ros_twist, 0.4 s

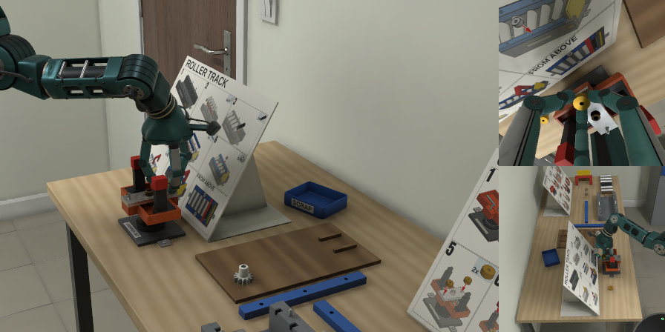R 307 -397 94, 0 0 -100, -100 0 0, 23, tips 0 -21 153, 17 10 153, -16 9 153. Base. Camera -606 -1254 646, 75 54 -38, 59 -81 1

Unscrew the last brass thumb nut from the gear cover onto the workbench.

twist: {linear: {x: 0.001, y: -0.001, z: -0.001}, angular: {x: 0.00, y: 0.00, z: 0.99}}
gripper: {position: 0.005}
thumb: {thumb_x: 0.000, thumb_y: 0.028, thumb_z: -0.012}
index: {index_x: -0.022, index_y: -0.015, index_z: -0.016}
middle: {middle_x: 0.024, middle_y: -0.012, middle_z: -0.018}
cmd_vel: {linear: {x: 0.000, y: 0.000}, angular: {z: 0.000}}
